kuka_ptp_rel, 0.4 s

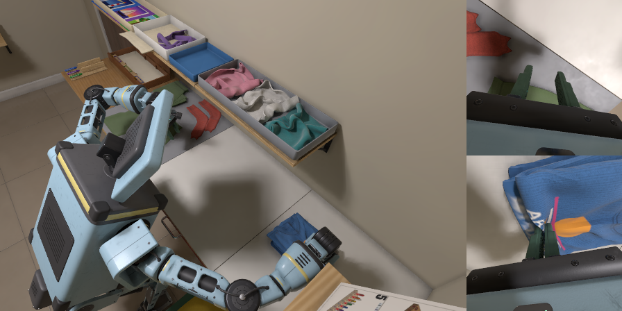R joints 131 69 -89 66 90 -83 -3, 589 -596 834, 23 0 -97, 0 100 0, 4. L joints 139 61 -89 120 95 -84 -10, 493 252 881, 21 -14 -97, -92 -35 -15, 40. Torso joints 258. Base. Camera 77 -658 1831, 44 49 -75, 77 -64 3

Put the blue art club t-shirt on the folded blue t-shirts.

R: PTP_REL {A1 -0.41, A2 -0.74, A3 0.27, A4 -3.48, A5 -0.45, A6 0.06, A7 -3.12}
R: GRIP(1.9)
